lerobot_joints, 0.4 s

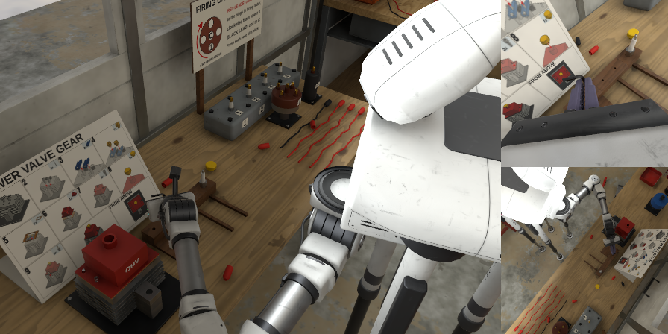R joints -78 81 93 136 106 40 -10, 679 -92 112, 50 -64 -57, -79 -62 0, 5. Torso joints 644. Base. Camera 256 667 957, 20 -74 -64, -95 -30 5
{"j1.pos": -77.8, "j2.pos": 81.0, "j3.pos": 92.6, "j4.pos": 136.4, "j5.pos": 106.4, "j6.pos": 40.3, "j7.pos": -10.1, "grip.pos": 4, "t1.pos": 644.0, "forward.pos": 0.0, "left.pos": 0.0, "turn_left.pos": 0.0}

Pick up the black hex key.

{"j1.pos": -77.9, "j2.pos": 80.6, "j3.pos": 93.3, "j4.pos": 136.2, "j5.pos": 106.9, "j6.pos": 40.1, "j7.pos": -9.8, "grip.pos": 0, "t1.pos": 644.0, "forward.pos": -0.1, "left.pos": -0.2, "turn_left.pos": 0.0}
